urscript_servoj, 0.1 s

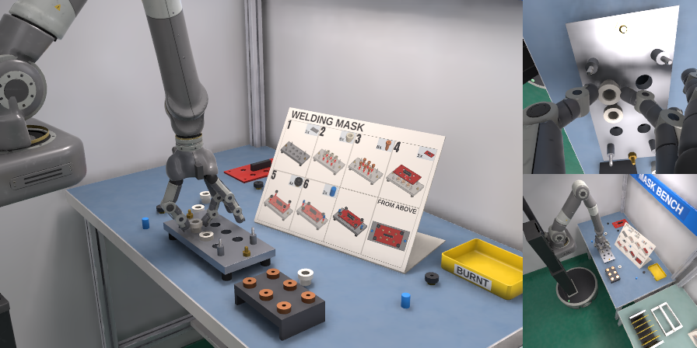R joints 4 36 -4 135 14 10 -8, 418 -48 69, 1 0 -100, 95 -30 1, 26, tips 0 -26 175, 30 99 175, 0 23 178, -30 97 176. Torso joints 892. Base. Camera -346 -1154 685, 62 70 -36, 74 -67 -3
servoj([0.0692, 0.6281, -0.0680, 2.3590, 0.2375, 0.1775, -0.1393])
rq_move(212)
set_thumb([0.000, -0.026, 0.175])
set_index([0.030, 0.099, 0.175])
set_middle([0.000, 0.023, 0.178])
set_ring([-0.030, 0.097, 0.176])
set_torso([0.892])
set_base([0.000, 0.000, 0.0000])

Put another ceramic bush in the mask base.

servoj([0.0779, 0.6461, -0.0591, 2.3549, 0.2437, 0.1592, -0.1376])
rq_move(237)
set_thumb([0.000, -0.014, 0.171])
set_index([0.030, 0.098, 0.175])
set_middle([0.000, 0.003, 0.171])
set_base([0.000, 0.000, 0.0002])
